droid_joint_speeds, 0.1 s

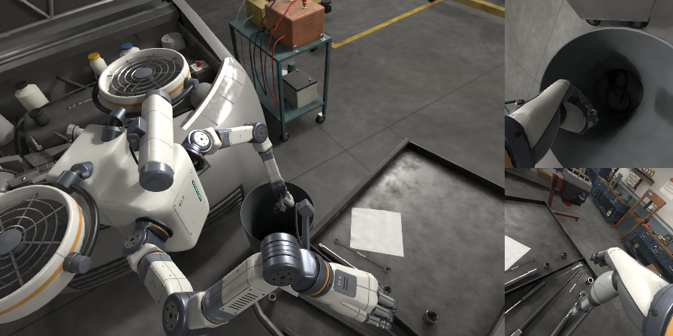R joints 111 34 -60 60 -110 93 -156, 572 -218 1119, 10 10 -99, 100 0 10, 96, tips 15 -12 123, 21 106 124, 4 106 125, -13 107 122, -28 104 102. L joints 50 53 -121 75 49 -29 83, 271 339 449, -49 -10 -87, -78 -38 49, 6, tips 16 -31 124, 16 -60 125, 7 -45 63, -10 -43 56, -22 -42 51. Torso joints 430. Camera 512 -434 1744, -26 59 -76, 96 26 -12

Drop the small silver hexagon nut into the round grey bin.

[0.00, 0.00, 0.00, 0.00, 0.00, 0.00, 0.00, 0.00, 0.000, 0.000, 0.000, 0.000, 0.000, 0.000, 0.000, 0.000, 0.000, 0.000, 0.000, 0.000, 0.000, 0.000, 0.000, 0.00, 0.00, 0.00, 0.00, 0.00, 0.00, 0.00, 1.00, -0.005, 0.035, 0.010, -0.005, -0.035, 0.010, 0.000, 0.000, 0.000, 0.000, 0.000, 0.000, 0.000, 0.000, 0.000, 0.000]
